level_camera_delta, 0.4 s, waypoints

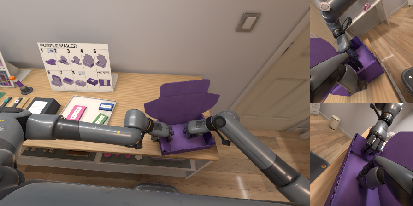R 187 665 270, -6 100 1, -99 -6 14, 0, tips 15 46 122, 24 51 125, 6 51 124, -13 52 121. L 30 633 242, 0 100 0, -99 0 -15, 38, tips 18 -29 122, 27 -82 124, 6 -85 124, -16 -90 121. Base. Camera 1504, 0 81 59, 100 0 0

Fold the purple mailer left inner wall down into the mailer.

R502508499500500499500t504516493i499490496m500494497r500500500 L500506502500500500498t500500500i500502500m500501499r500501500 B500500500
